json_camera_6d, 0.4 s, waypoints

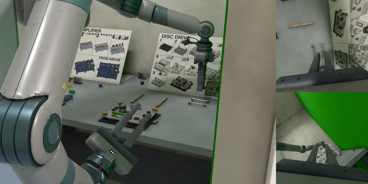R 9 58 915, 54 -66 53, 71 69 13, 30. L 280 -20 1474, -2 95 31, 42 -28 86, 18. Base. Camera 512, 1 -95 -31
{"right": {"position": [0.009, 0.058, 0.915], "rotation": [0.447, -0.305, -0.841, 0.712, 0.691, 0.127], "gripper": 0.030}, "left": {"position": [0.280, -0.020, 1.474], "rotation": [-0.907, -0.149, 0.394, 0.421, -0.277, 0.864], "gripper": 0.018}, "base": [0.000, 0.000, 0.000]}

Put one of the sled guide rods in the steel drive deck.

{"right": {"position": [0.009, 0.058, 0.916], "rotation": [0.447, -0.307, -0.840, 0.712, 0.690, 0.126], "gripper": 0.030}, "left": {"position": [0.280, 0.028, 1.492], "rotation": [-0.914, -0.135, 0.382, 0.405, -0.287, 0.868], "gripper": 0.018}, "base": [0.000, 0.000, 0.000]}
